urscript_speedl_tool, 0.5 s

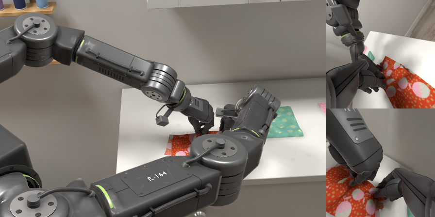R 126 736 891, -26 96 2, -3 -3 100, 0, tips 12 34 106, 17 44 106, 3 42 106, -11 40 103, -24 41 92. L 63 722 882, -1 96 26, -100 -2 4, 0, tips 12 -36 105, 21 -44 106, 3 -45 107, -10 -38 103, -23 -39 92. Camera 1606, -3 59 81, 100 4 0

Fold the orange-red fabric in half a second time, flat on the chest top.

speedl(in_tool([-0.007, 0.019, -0.013, -0.32, -0.11, -0.03]), a=5) # right
rq_move(167) # right
set_thumb([-0.002, -0.049, 0.003]) # right
set_index([0.000, 0.040, 0.002]) # right
set_middle([0.000, 0.035, 0.002]) # right
set_ring([0.002, 0.028, -0.002]) # right
set_little([0.004, 0.031, -0.002]) # right
speedl(in_tool([0.002, 0.000, 0.009, 0.00, 0.00, 0.00]), a=5) # left
rq_move(254) # left
set_thumb([0.000, 0.000, 0.000]) # left
set_index([0.000, 0.000, 0.000]) # left
set_middle([0.000, 0.000, 0.000]) # left
set_ring([0.000, 0.000, 0.000]) # left
set_little([0.000, 0.000, 0.000]) # left
